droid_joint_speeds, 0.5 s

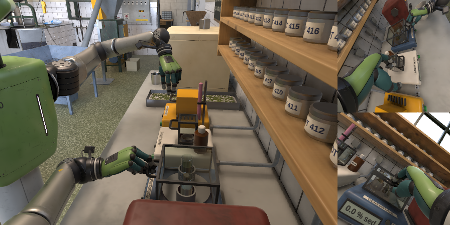R joints 74 13 -113 124 -31 -89 102, 433 127 139, 73 40 -56, 49 27 83, 0, tips 16 40 124, 23 53 126, 6 48 124, -10 42 56, -22 41 51. L joints 81 110 -65 110 124 -77 -43, 334 484 254, 0 -1 -100, -70 71 -1, 54, tips 15 -12 125, 23 -81 125, 7 -81 126, -10 -40 66, -21 -39 60. Camera 685 -358 577, -34 84 -43, 93 38 0

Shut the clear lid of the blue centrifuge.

[-0.03, 0.00, -0.02, -0.01, -0.03, 0.00, 0.01, 1.00, 0.000, 0.000, 0.000, 0.000, 0.000, 0.000, 0.000, 0.000, 0.000, 0.000, 0.000, 0.000, 0.000, 0.000, 0.000, 0.00, 0.00, 0.00, 0.00, 0.00, 0.00, 0.00, 0.43, 0.000, 0.000, 0.000, 0.000, 0.000, 0.000, 0.000, 0.000, 0.000, 0.000, 0.000, 0.000, 0.000, 0.000, 0.000]
